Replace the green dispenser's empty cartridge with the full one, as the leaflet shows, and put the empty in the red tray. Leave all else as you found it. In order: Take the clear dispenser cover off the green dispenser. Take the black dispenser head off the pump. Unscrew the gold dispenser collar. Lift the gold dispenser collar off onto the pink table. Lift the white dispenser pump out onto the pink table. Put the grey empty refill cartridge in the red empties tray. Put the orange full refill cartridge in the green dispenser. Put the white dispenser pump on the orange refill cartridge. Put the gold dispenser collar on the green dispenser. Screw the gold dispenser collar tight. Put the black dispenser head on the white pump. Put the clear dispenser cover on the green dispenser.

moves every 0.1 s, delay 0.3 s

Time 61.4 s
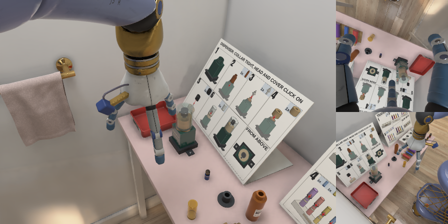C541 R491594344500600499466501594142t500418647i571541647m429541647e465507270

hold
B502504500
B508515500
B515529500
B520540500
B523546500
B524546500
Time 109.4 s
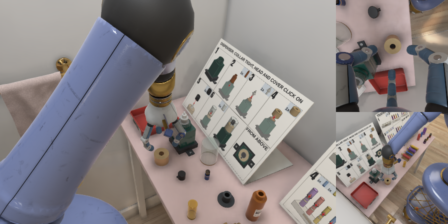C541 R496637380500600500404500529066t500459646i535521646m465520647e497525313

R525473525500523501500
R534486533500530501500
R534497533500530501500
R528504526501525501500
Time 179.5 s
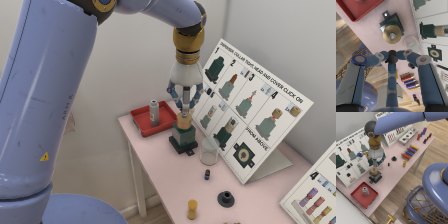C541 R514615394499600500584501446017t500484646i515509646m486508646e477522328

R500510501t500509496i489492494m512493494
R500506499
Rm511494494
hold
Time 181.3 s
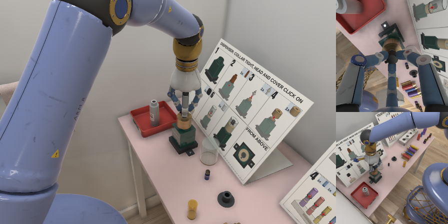C541 R514624397499600501583501445017t500483646i515508646m486508645e478526332

R500496500t500514493i483489490m516490491
Rt500513494i485490492m514492493
Rt500514493i483488490m516491491
Rt500516492i481487488m519489489
Rt500513494i485490491m515491492
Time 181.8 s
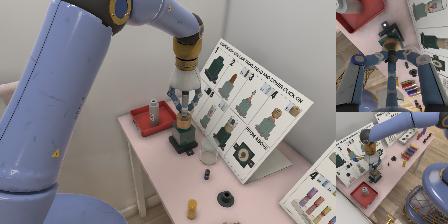C541 R514624397499600501583501445018t500483646i515509646m486508646e478526332

Rt500504498i495497497m505497497
Rt500499500i500501500m499500500
Rt500499500i501501500m499501500
Rt500498500i502501500m499501500
Rt500498500i502501500m498501500
Rt500494500i505502500m494503500
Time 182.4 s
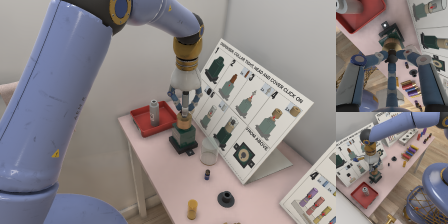C541 R514623397499600501583501445020t500482646i516509646m485509646e478526332

Rt500489500i509505500m490506500
Rt500485500i513508500m486508500
Rt500482500i516509500m484509500
Rt500482500i517510500m483510500
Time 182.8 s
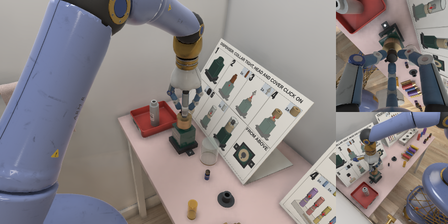C541 R514623397499600501583501445029t500477646i520511646m481511647e478526332

Rt500487500i512507500
hold
hold
R500498500
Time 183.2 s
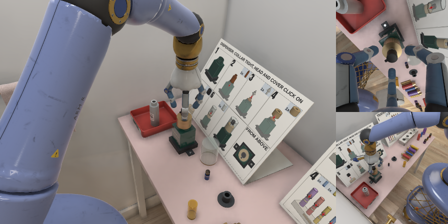C541 R514623397499600501583501445064t500459647i535520647m466520647e478526332

R500490500
R501481498500502500500
R507480493500511500500
R515484487500521500500
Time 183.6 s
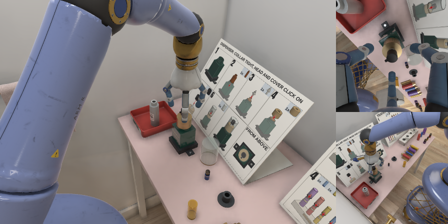C541 R514623397499600501583501445079t500452647i541524647m459524647e478526332

R524491480500533500500
R529498474500543500500
R531506473500547500500
R530513476500545500500e510504498
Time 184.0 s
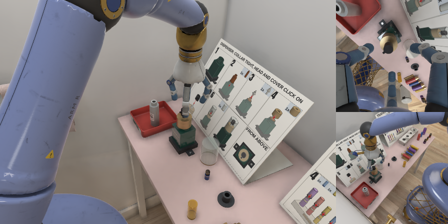C541 R518615393500600502569501428080t500452647i541524647m459524647e477522329

R523525482499534500500
R515535488499522500500
R507536495500511500500
R502531498
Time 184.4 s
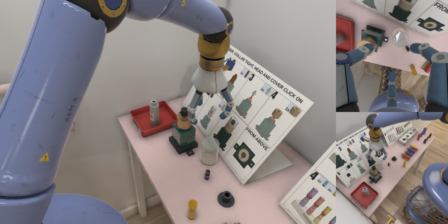C541 R529617384500600502518502402080t500452647i541524647m459524647e480523327

R501521500
R500513500
R500507500
hold
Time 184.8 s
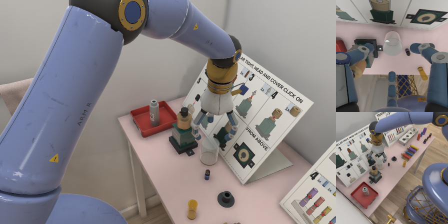C541 R533632381500600501497501400080t500452647i541524647m459524647e484528331

hold
hold
R499508499t500501500i499500500m501500500
R499517499
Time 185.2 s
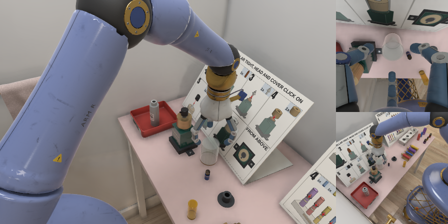C541 R534636381500600501497501400080t500452647i541524647m459524647e485530332

R499524499
R499525499
R500521499
R500515500
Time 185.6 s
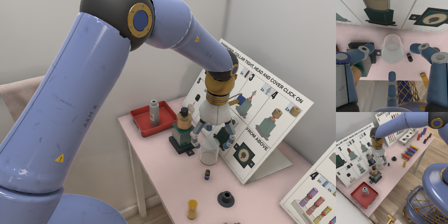C541 R533642380500600501497501400079t500453647i541524647m459524647e486532334

R500508500
hold
hold
hold
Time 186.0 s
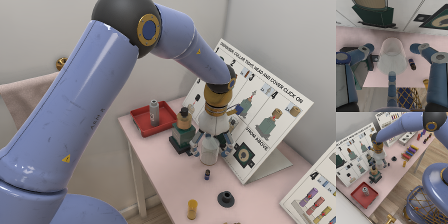C541 R533649380500600501497501400078t500453647i541524647m459524647e488535336

Rt500506500i495497500m505497500
Rt500511500i490494500m509494500
Rt500512500i490494500m510494500
Rt500512500i490494500m510494500
Rt500503499i496497499m504497499
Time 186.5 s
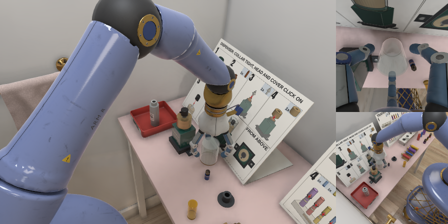C541 R533649380500600501497501400073t500456647i539523647m461523647e488535336

Rt500512497i485491495m515491495
Rt500522491i472484486m526485487
Rt500529487i465479480m534481481
R500494499
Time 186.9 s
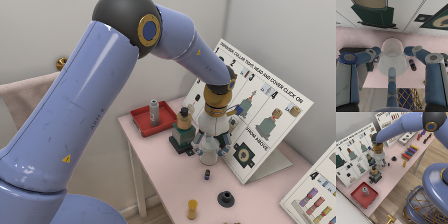C541 R533649380500600501497501400053t500466647i530518647m471517646e488535336

R499483499i467479481m532482482
R499472499
R499465500
R500462500
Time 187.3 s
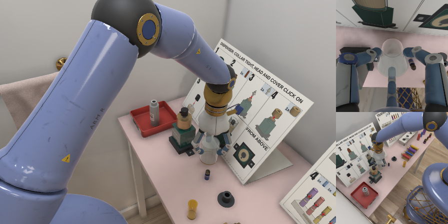C541 R533646380500600501497501400048t500468646i528518646m473516645e487534335

R499461500
R499461500
R500462501i468478481
R499463502
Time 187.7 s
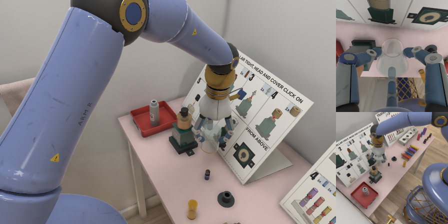C541 R533630380500600502497502400048t500468645i528518646m473516645e483527330

R498463505
R492464510
R483469517
R473477524
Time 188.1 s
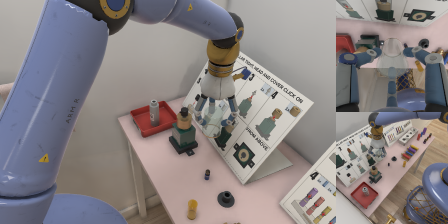C541 R532616381500600502497502400048t500468645i528518646m473516645e480523327

R465488530
R466499530i468477480m532483482
R474508524
R485514514500500500500
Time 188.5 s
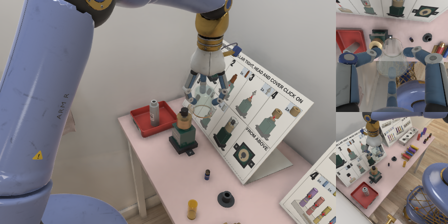C541 R522604391500600501497501400048t500468645i528518646m473516645e474521328

R493514506
R498510500
R500505499
hold
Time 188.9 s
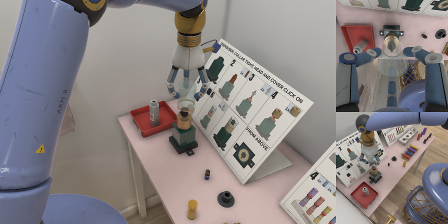C541 R514608398501600501497501400048t500468645i529517646m473516645e471523332

hold
hold
R499509499
R499518500
R499520500
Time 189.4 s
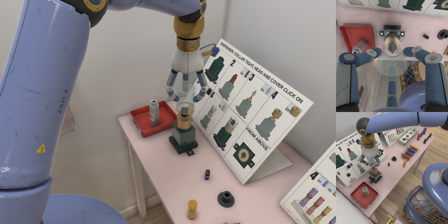C541 R514610398500600501497501400048t500468645i529517646m473516645e471523333

R499517499
R500515499
R500516499
R500518500
